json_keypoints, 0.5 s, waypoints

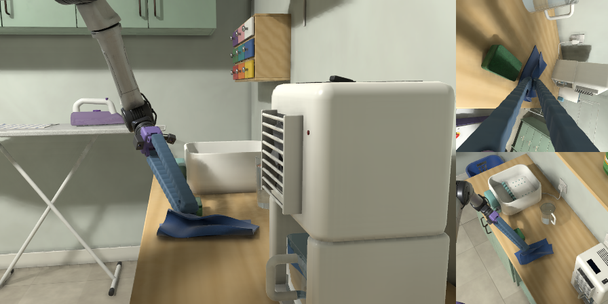R 350 -586 48, -78 -34 -53, -48 -23 85, 1. Camera -682 -554 357, 98 -13 -16, -14 -99 -1
{"arm": {"points": [442.8, -545.4, 111.9, 354.7, -583.2, 39.0, 344.5, -588.1, 57.0]}}

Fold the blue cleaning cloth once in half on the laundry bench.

{"arm": {"points": [442.8, -545.3, 111.9, 354.4, -583.3, 39.5, 344.7, -587.8, 56.4]}}
